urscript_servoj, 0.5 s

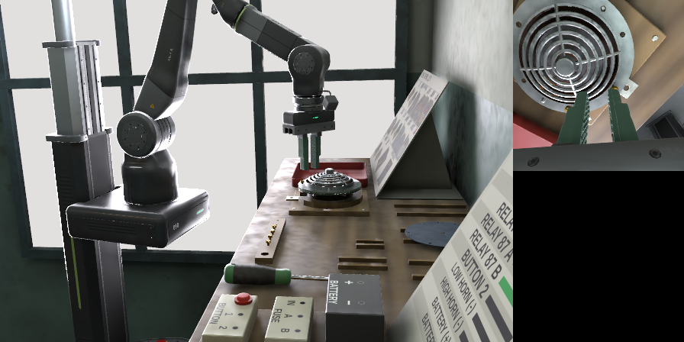R joints -2 30 91 -1 59 38, 519 -51 93, 0 -1 -100, -59 -81 1, 19. Torso joints 424. Base. Camera 893 -1253 378, -38 90 -23, 92 38 -4
servoj([-0.0362, 0.5203, 1.5830, -0.0105, 1.0348, 0.6719])
rq_move(212)
set_torso([0.424])
set_base([0.000, 0.000, 0.0000])

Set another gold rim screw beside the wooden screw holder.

servoj([-0.1428, 0.5277, 1.6020, 0.0008, 1.0060, 0.9678])
set_base([0.000, 0.000, -0.0001])
